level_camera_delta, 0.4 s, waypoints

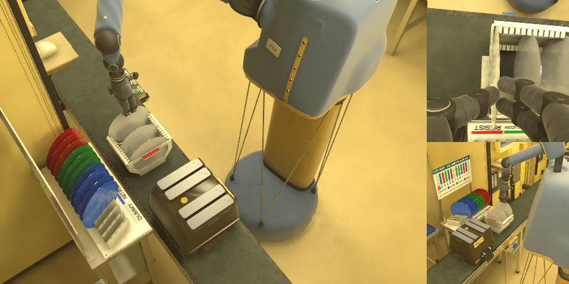R -331 1550 1176, 5 100 -7, 60 -9 -80, 0, tips 0 -9 176, 15 8 177, -15 8 177. Base. Camera 1811, 1 84 55, 100 -2 0

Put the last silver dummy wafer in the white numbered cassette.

R500540499499500500500t500515493i500487494m500487494 B500500500
